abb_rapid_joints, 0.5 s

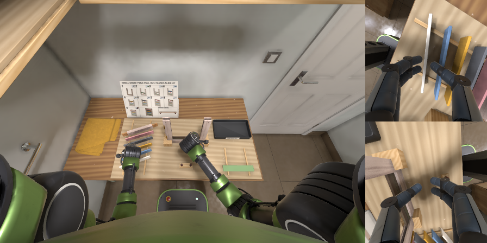R joints -35 -7 97 -33 -68 -135, 410 -78 158, -6 -16 -98, -99 12 4, 17, tips 0 -17 145, 12 17 147, -12 17 146. L joints 7 -18 97 -25 -47 -157, 358 316 99, -14 16 -98, 92 39 -7, 16, tips 0 17 145, 12 -16 146, -12 -16 146. Torso joints 834. Base. Head 0 60. Camera 98 0 1042, 49 0 -87, 0 -100 0
T_ROB_R: MoveAbsJ [-34.6,-7.5,97.5,-32.9,-68.2,-135.5], vmax, fine, tool0;
T_ROB_R: g_MoveTo 17.0;
T_ROB_R: Set_thumb [0.0,-17.5,145.0];
T_ROB_R: Set_index [11.5,16.7,146.5];
T_ROB_R: Set_middle [-11.5,16.6,146.4];
T_ROB_L: MoveAbsJ [7.2,-18.4,96.7,-24.9,-47.3,-157.1], vmax, fine, tool0;
T_ROB_L: g_MoveTo 15.5;
T_ROB_L: Set_thumb [0.0,16.6,144.9];
T_ROB_L: Set_index [11.5,-15.8,146.2];
T_ROB_L: Set_middle [-11.5,-16.2,146.2];
Set_torso [833.5];
Set_base [0.0,0.0,0.0];
Set_head [0.0,60.3];

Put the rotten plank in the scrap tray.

T_ROB_R: MoveAbsJ [-33.7,10.0,75.1,-31.3,-61.8,-141.9], vmax, fine, tool0;
T_ROB_R: g_MoveTo 17.8;
T_ROB_R: Set_thumb [0.0,-17.9,145.1];
T_ROB_R: Set_index [11.5,17.2,146.7];
T_ROB_R: Set_middle [-11.5,17.0,146.5];
T_ROB_L: MoveAbsJ [7.2,-19.2,100.7,-23.7,-50.4,-158.9], vmax, fine, tool0;
T_ROB_L: g_MoveTo 16.8;
T_ROB_L: Set_thumb [0.0,17.2,145.1];
T_ROB_L: Set_index [11.5,-16.1,146.1];
T_ROB_L: Set_middle [-11.5,-16.6,146.7];
Set_base [0.0,0.1,0.0];
Set_head [0.1,60.3];
